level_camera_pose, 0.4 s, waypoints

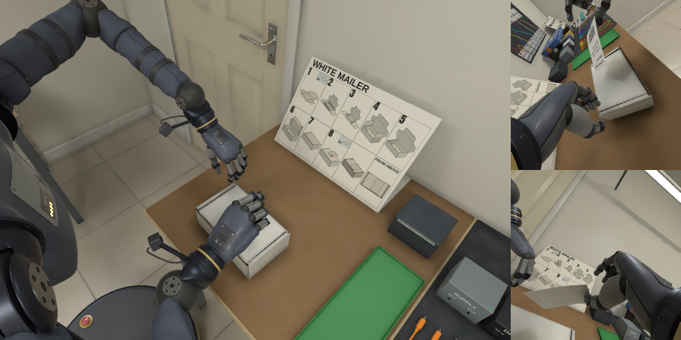R 5 550 384, 54 50 68, 38 -86 33, 28, tips 16 16 125, 15 75 126, 6 43 74, -10 41 66, -21 39 60. L -78 651 568, 3 100 -2, -78 3 62, 30, tips 15 -24 124, 21 -69 125, 4 -69 125, -12 -70 122, -27 -72 109. Base. Camera 1569, 1 75 67, 100 -1 0
R501637346554550568538414533028t500500500i500500500m500500500r500500500l500500500 L480663392503600498422503562030t500500500i500500500m500500500r500500500l500500500 B500500500

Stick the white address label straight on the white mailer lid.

R491638356564547561544413522028t499500500 L480663392502600498422503563030m500501500r500499500
